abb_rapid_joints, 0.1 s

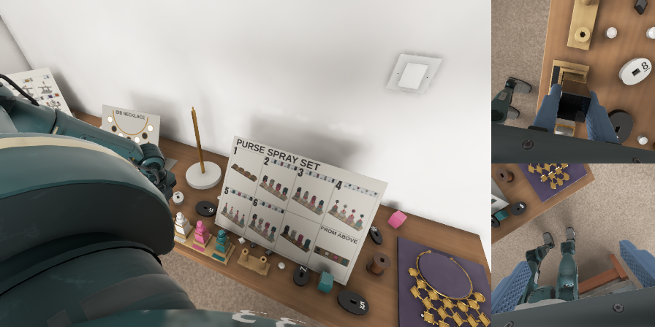R joints -21 137 35 115 -48 77 -137, 372 -243 462, 0 0 -100, 0 -100 0, 110. L joints 27 94 -74 102 -106 47 -58, 248 543 92, -4 12 -99, 97 26 0, 29. Torso joints 497. Base. Head 42 42. Camera 91 54 672, 55 50 -67, 67 -74 0
T_ROB_R: MoveAbsJ [-20.7,136.6,34.7,115.4,-48.4,77.1,-136.7], vmax, fine, tool0;
T_ROB_R: g_MoveTo 110.0;
T_ROB_L: MoveAbsJ [27.1,94.2,-74.4,101.8,-105.8,46.9,-57.6], vmax, fine, tool0;
T_ROB_L: g_MoveTo 29.5;
Set_torso [497.2];
Set_base [0.0,0.0,0.0];
Set_head [42.0,42.0];

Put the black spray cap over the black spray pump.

T_ROB_R: MoveAbsJ [-20.5,136.4,34.7,115.4,-48.4,77.2,-136.8], vmax, fine, tool0;
T_ROB_L: MoveAbsJ [27.3,95.4,-74.0,103.1,-105.4,47.4,-57.6], vmax, fine, tool0;
T_ROB_L: g_MoveTo 0.6;
Set_base [0.1,-0.1,0.0];
Set_head [41.9,42.0];
